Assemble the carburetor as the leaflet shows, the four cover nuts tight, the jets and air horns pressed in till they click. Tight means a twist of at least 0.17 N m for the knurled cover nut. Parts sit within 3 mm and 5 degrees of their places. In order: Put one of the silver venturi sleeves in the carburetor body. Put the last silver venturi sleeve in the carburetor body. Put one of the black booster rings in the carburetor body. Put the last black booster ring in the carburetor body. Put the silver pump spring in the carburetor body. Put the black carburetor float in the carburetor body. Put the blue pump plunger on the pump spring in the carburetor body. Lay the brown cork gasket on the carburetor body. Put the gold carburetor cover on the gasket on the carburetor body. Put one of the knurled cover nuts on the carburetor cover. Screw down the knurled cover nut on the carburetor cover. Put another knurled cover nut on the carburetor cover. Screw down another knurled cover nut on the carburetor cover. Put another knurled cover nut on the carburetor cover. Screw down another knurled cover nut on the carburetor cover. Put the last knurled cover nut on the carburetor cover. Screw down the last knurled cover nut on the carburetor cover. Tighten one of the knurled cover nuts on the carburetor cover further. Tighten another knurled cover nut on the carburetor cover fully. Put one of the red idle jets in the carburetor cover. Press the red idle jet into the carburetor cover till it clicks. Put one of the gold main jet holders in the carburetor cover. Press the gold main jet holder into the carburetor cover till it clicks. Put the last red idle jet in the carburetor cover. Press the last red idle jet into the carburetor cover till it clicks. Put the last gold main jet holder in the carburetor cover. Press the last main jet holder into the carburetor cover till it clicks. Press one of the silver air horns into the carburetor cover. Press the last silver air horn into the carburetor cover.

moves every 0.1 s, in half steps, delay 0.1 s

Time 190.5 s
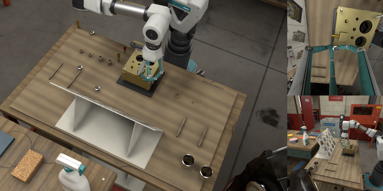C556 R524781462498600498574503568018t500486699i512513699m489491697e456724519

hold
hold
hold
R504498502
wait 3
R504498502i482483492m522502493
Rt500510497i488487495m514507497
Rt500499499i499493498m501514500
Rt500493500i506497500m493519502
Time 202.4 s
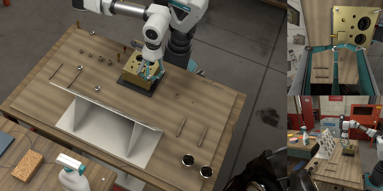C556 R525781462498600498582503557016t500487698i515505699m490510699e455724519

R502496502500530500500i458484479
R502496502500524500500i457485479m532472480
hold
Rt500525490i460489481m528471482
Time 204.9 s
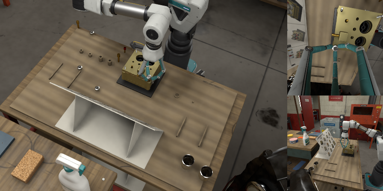C556 R525781462498600498571503570018t500484699i514508699m488507699e456725518

R502502500500502500500t500527489i465480483m532481484
R502502500500508500500
R500500502500516500500t500526489i463481481m531480483
R500500504500522500500t500528488i461481480m533478481
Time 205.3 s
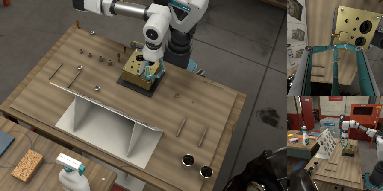C556 R525781462499600498573502569015t500486698i514505699m491510698e456725519

R500502506500524500500m535475480
R500502506500526502500
R500502506500526502500
R501502508500526500500
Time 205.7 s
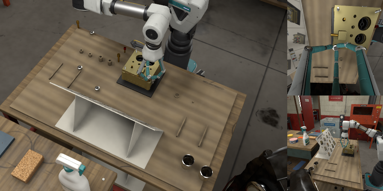C556 R525781462499600498581502559016t500486698i516504699m492511698e456724519

R501502508500526500500m532475481
R501502508500526500500
R499502508502526500500
hold
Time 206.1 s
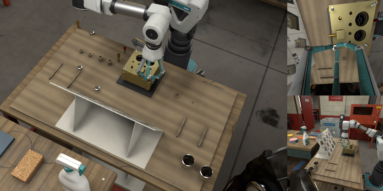C556 R525781462498600498588503547016t500486698i517501699m495512697e455724520

R499502508502512500500
R500502506
Ri456485479
Rt500524491i455485478
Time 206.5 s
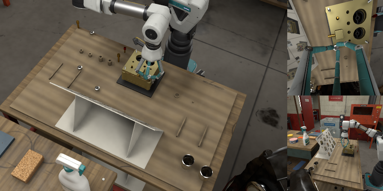C556 R525780461498600498591503541014t500492695i518499699m498514697e455723520

hold
R502498500500500500500i464497484
hold
hold
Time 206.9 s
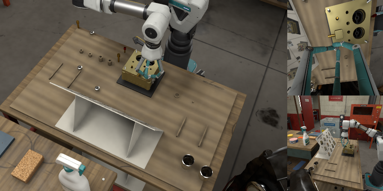C556 R525780461499600498591502541012t500493695i511489695m499515696e455723520

hold
hold
R502498502500500500500
hold
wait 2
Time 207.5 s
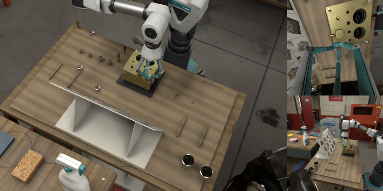C556 R525780461499600497591502541012t500494695i511489695m501516696e455723520

Ri465496485m526473483
Rt500513495i475502491m517478489
R504498504t500496501i494513500m498489498
Rt500484504i508521504m483497502
Rt500481504i510522504m479499503
Rt500483504i508520504m480500503
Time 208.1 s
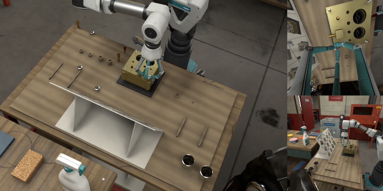C556 R524779461499600497591502541025t500480699i518500697m486513698e455723520

Rt500496501i505516503m491499502
Ri502507501m499498500
R502500502500502500500t500503500i498499500
R502504506502514502500t500503499i496495499m504498499
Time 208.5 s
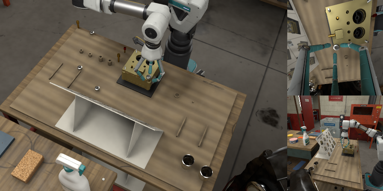C556 R525780461499600497591502541036t500476700i522515700m479512699e456723520

R505510510502528502500t500507498i490492497m509495498
R505510510502526502500t500501500i499499500m501500500
Rt500498501m498501501
R502502504500508500500
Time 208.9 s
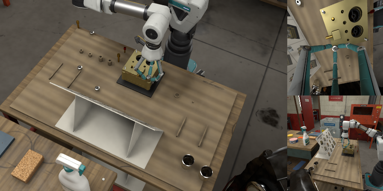C556 R525781462498600499596503529028t500479699i518510699m482511699e456723520

hold
hold
hold
Rt500503500i498499500m502499500
Rt500508500i496497500m507496500
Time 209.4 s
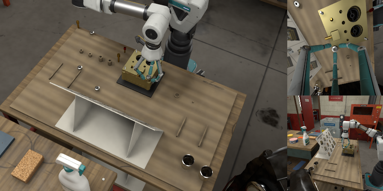C556 R525781463498600499596502528029t500479699i518511700m481511699e455723520

Rt500505500i496497500m509495500
Rt500505500i496498500m504498500
R502498500500498500500t500501500i495498500m500500499
R502498502500486500500t500502499i497499499m504497498
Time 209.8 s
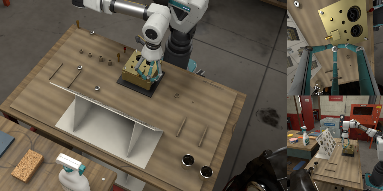C556 R525781463498600499596502528020t500484700i514508700m485509700e455723520

R502498502500470500500t500507497i493496497m511493496
R502498502500460500500t500510496i490494495m514491495
R500498504500454500500t500509497m514492495
R500498504500454500500i491493497m514493496
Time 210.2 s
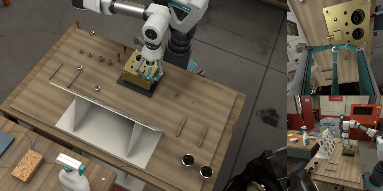C556 R525782463499600498589502545017t500485699i512508699m485507699e455725520

R500498504500452502500m515494496e494512500
R500498504500452502500i493491497m517495495
R500498504500452502500t500510497i493490496m521495493
R500498504500452500500t500512496i489490495m520492493
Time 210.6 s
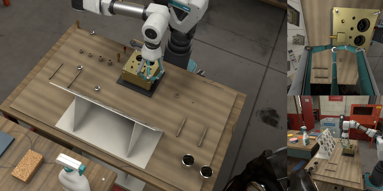C556 R524781463499600498575503566019t500484699i510509699m482506700e455726519

R498498504500452500500i488490494m522492492
R498498504500452500500e494514500
R498498504500454502500t500513496e496500504
R498498504500466502500
